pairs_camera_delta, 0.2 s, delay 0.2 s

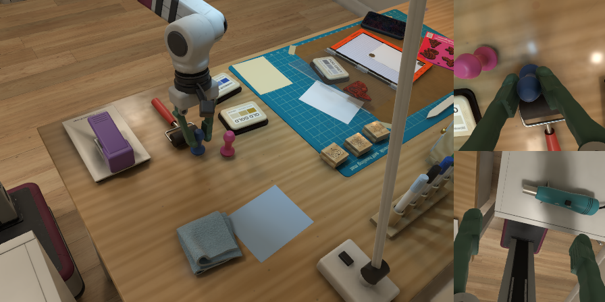R -303 72 322, -9 66 75, -82 38 -43, 100. L -59 -30 756, 3 78 62, -81 38 -44, 17. Camera 1357, 9 -66 -75

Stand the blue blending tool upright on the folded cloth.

R: position x=+0 y=+0 z=+0 | L: position x=+9 y=-12 z=-49 rotation rx=+0.1 ry=-0.6 rz=-0.9 grip=-16
